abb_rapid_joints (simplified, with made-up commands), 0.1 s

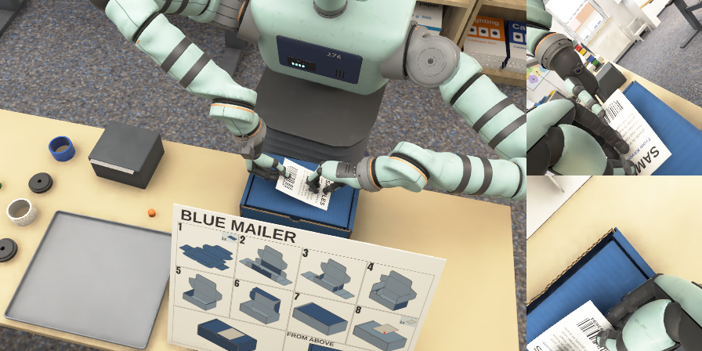R joints 144 56 -115 125 135 -42 169, 426 14 882, -9 86 -50, 5 -50 -87, 0, tips 13 35 104, 18 43 105, 4 43 105. L joints 64 74 -34 133 119 -60 -2, 419 93 868, 3 -26 -97, -9 96 -26, 7, tips 13 -29 105, 18 -49 106, 3 -49 105. Torso joints 103. Base. Camera 954 142 1717, -52 -17 -84, -33 94 2
T_ROB_R: MoveAbsJ [144.3,56.1,-115.4,124.7,135.4,-41.9,169.1], v10, fine, tool0;
T_ROB_R: g_MoveTo 0.0;
T_ROB_R: Set_thumb [13.0,34.5,104.0];
T_ROB_R: Set_index [18.1,43.3,104.5];
T_ROB_R: Set_middle [4.1,43.3,104.9];
T_ROB_L: MoveAbsJ [63.6,74.1,-34.3,133.1,118.8,-59.7,-1.6], v10, fine, tool0;
T_ROB_L: g_MoveTo 6.9;
T_ROB_L: Set_thumb [12.9,-29.4,104.8];
T_ROB_L: Set_index [17.8,-48.7,105.6];
T_ROB_L: Set_middle [3.5,-49.2,105.2];
Set_torso [103.3];
Set_base [0.0,0.0,0.0];

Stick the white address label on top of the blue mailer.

T_ROB_R: g_MoveTo 0.1;
T_ROB_R: Set_thumb [13.7,43.5,100.9];
T_ROB_R: Set_index [17.0,37.3,101.9];
T_ROB_R: Set_middle [3.8,39.6,103.1];
T_ROB_L: MoveAbsJ [63.4,73.9,-34.4,133.3,118.2,-59.6,-1.5], v10, fine, tool0;
T_ROB_L: g_MoveTo 6.8;
T_ROB_L: Set_thumb [13.1,-29.5,104.8];
T_ROB_L: Set_middle [3.5,-49.0,105.5];
Set_base [-0.1,-0.1,0.0];
